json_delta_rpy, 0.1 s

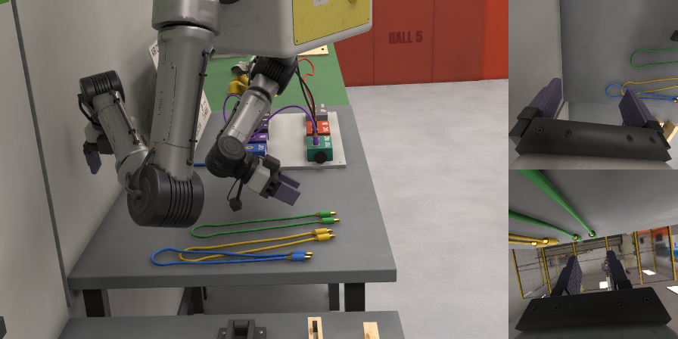R 78 -71 67, -67 -51 -54, 60 -80 0, 42. L 307 223 188, 13 -20 -97, -86 -51 -1, 94. Base. Camera -772 1081 665, 60 -72 -35, -78 -62 -6

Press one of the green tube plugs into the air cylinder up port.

{"right": {"position": {"x": -0.4, "y": -0.3, "z": -1.6}}}
